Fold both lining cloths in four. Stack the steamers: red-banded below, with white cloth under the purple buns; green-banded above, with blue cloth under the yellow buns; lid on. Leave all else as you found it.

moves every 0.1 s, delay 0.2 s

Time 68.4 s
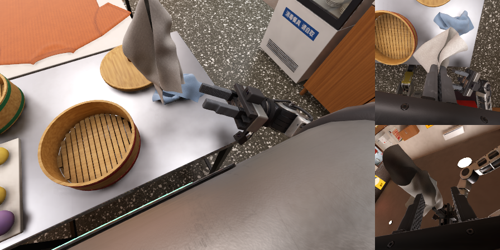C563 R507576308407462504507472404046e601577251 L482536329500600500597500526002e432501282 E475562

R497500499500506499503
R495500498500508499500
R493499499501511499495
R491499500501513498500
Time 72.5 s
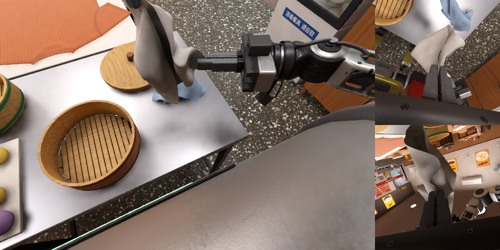C563 R505563318401511508492495400002e618546273 L481540324527596496564485575002e416508278 E475562

R507491505504493487500e498491511 L500502497497485494500
R507490505504493487500e497493512 L500502497497485494500
R507490505503493487500e497492514 L500502497497485493500
R506490505503493487500e496489517 L499502497497485493500
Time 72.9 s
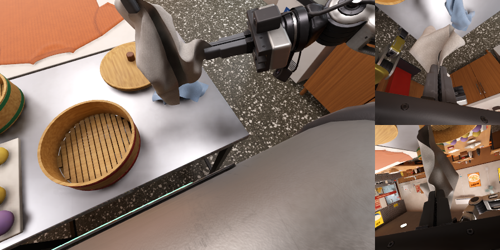C563 R508559320405530498502500400002e619538279 L480540322537593500544483588002e410511275 E475562

R506489506503492487500e495486519 L499502497496485493500e487503491
R505488506503492488500 L500502496497485493500
R505488506503493488500 L501502497497485494500
R504488506503493487500 L501502497497485494500
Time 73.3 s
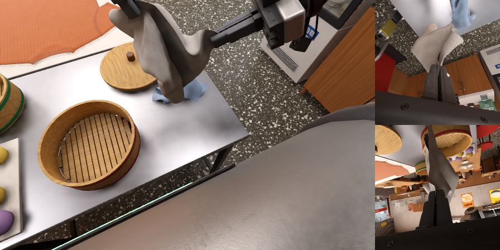C563 R511554322413548490513503401002e617534286 L480541321546589504521485597002e404513272 E475562

R504488506503493487500 L501501497497485493500
R503487506503493487500 L500501496497485493500
R503487506503492487500 L501501497497485493500
R502487507503492487500 L501502497497485494500
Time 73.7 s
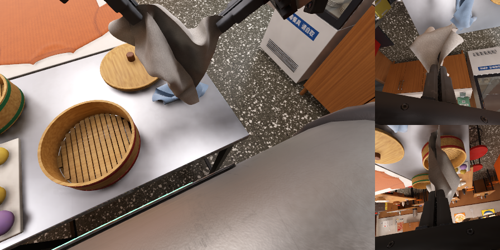C563 R513549325425564484524504403002e614523294 L480542319552585512497488599002e398515268 E475562

R502487507503493488500 L501502497497485494500
R502487507503493489500 L501501497497486494500e491497490
R501487506503494489500 L501500497497487494500
R501490505503495491500 L501500498498489495500
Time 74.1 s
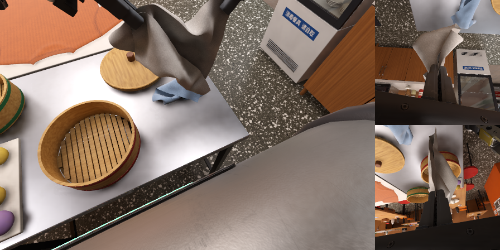C563 R514543328441578479536502407002e608511302 L481543318556580521473494596002e394517264 E475562

R500493503502496494500 L500500499499492497500
R500496502501498497500 L501501499
hold
L500500500
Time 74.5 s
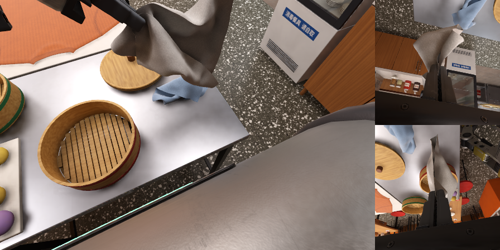C563 R515538330454586478543501410002e602502306 L481543317558577527458500591002e392516261 E475562

hold
hold
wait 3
L500500500500500500540
L500500500500500500540
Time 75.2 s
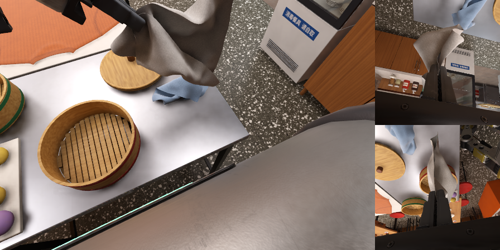C563 R515538330455586479543501410002e601501306 L481543317558577528457500590002e391516261 E475562

L500500500500500500522
hold
hold
hold
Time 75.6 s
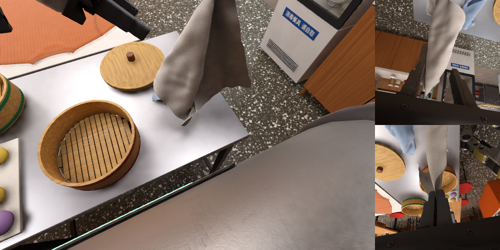C563 R515538330455586479543501410002e601501306 L481543317558577528457500590045e391516261 E475562

L500500500500500499500
R499497499 L496500498501499497500
R497494498 L492500496503499495500
R495490498e496497503 L488500494504500492500
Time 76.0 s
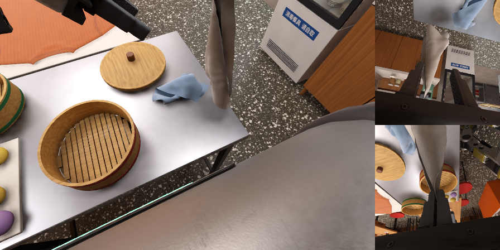C563 R515538330455586479543501410002e601501306 L481543317559576528457500590045e391516261 E475562

R494488497 L487500494505501489500
R495487498 L488502493506500488500
R496486498 L491504493506500488500
R497487498 L492507493506500488500
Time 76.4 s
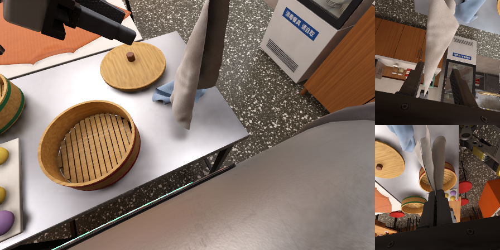C563 R513534329455587479543500410002e600500306 L476543315568566533457500590045e385522254 E475562

R497488498 L493511493506500487500
R497488499 L493515493506500487500
R498488499 L494518494506500488500
R498489499 L495522495506500488500
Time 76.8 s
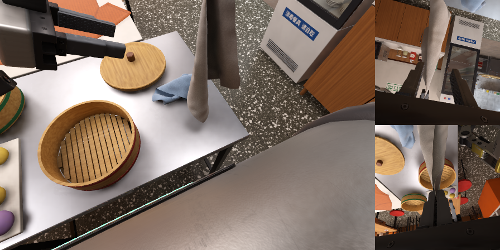C563 R511528329455586479543501410002e598497306 L473547311579549538456500590045e379533242 E475562

R498489499 L496525495506500488500
R499490500 L496527496506500489500
R499492500 L498526498505500490500
R499494500 L499522499504500491500
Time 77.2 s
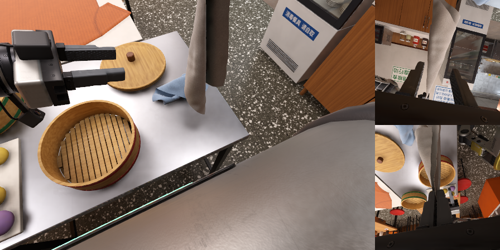C563 R511523328455586479543501410002e597494306 L470557309586530542456500590045e378546231 E475562

R500495500 L500517500503500494500
L500510500502500497500
hold
hold
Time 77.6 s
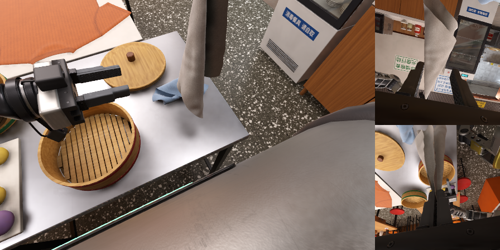C563 R510521328454586479543501410002e596493306 L470566309588518543456500590045e382559225 E475562

hold
hold
hold
hold
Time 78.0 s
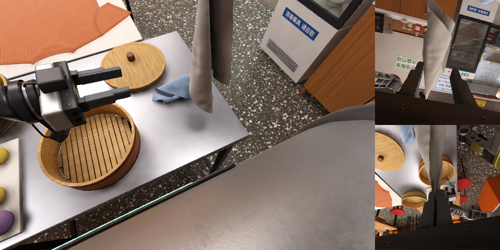C563 R510521328455586479543501410002e596493306 L470566309589517543456500590045e382560224 E475562

hold
E500492
E502472
E503451
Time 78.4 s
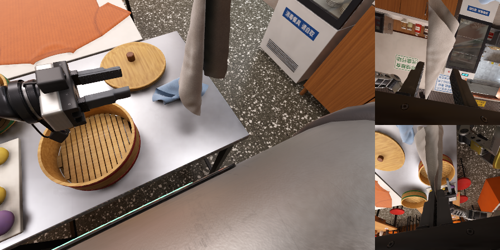C562 R510521328455586479543501410002e596493306 L470566309589517543456500590045e382560224 E475562

E504443
E503457
hold
hold
